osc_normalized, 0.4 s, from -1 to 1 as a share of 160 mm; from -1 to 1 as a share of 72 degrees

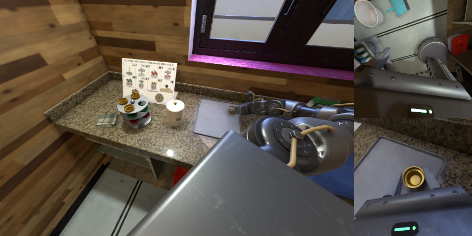R 290 -759 46, 72 -26 -64, -34 -94 0, 54. L 338 458 242, 0 0 -100, 0 -100 0, 110. Base. Head -43 47. Camera 108 -55 601, 50 -47 -73, -68 -73 0

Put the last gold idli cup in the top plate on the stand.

[0.075, 0.053, 0.299, 0.000, 0.000, 0.010, 0.21, 0.000, 0.000, 0.000, 0.000, 0.000, 0.000, -1.00, 0.000, 0.000, 0.000, 0.000, 0.000]
